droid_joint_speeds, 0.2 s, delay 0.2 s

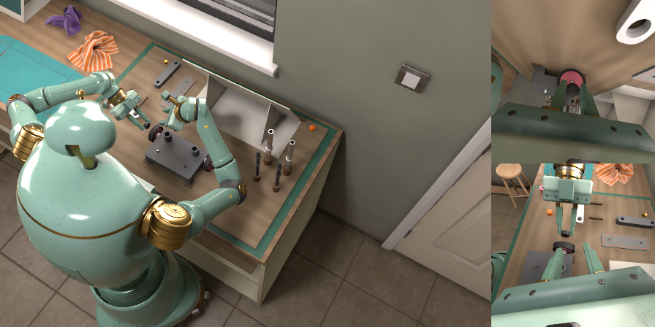R joints 60 11 -46 105 -140 101 109, 455 81 955, -4 72 -70, 95 25 21, 38. L joints 44 59 -43 117 120 -77 -28, 428 170 877, 1 -71 -71, 100 1 0, 25. Torso joints 259. Base. Camera -167 -631 2248, 41 25 -88, 52 -85 0

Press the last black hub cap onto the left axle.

[0.00, 0.00, 0.00, 0.00, 0.00, 0.00, 0.00, 0.65, -0.08, -0.06, -0.03, -0.04, -0.11, 0.06, -0.06, 1.00, 0.000, 0.000, 0.000, 0.00]
